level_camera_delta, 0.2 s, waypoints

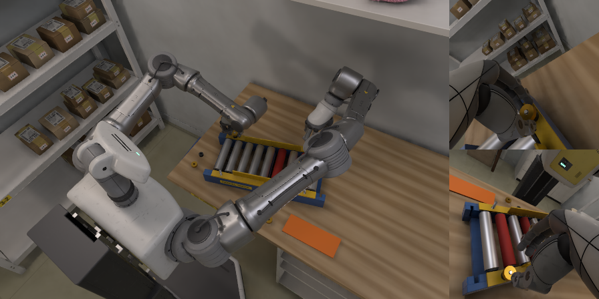R 230 946 710, 0 100 0, -83 0 -55, 36, tips 14 24 134, 25 77 135, 7 76 135, -11 43 71. L -83 1008 818, 0 100 0, 87 0 -49, 23, tips 15 -28 134, 26 -68 136, 7 -68 135, -11 -43 72. Base. Camera 1103, -10 80 59, 99 12 0

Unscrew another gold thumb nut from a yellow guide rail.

R500500500500499501501t500499500i500500500m500499500r500500499 L500500500500481500481t502479494i498512496m499510496r500500497 B500500500
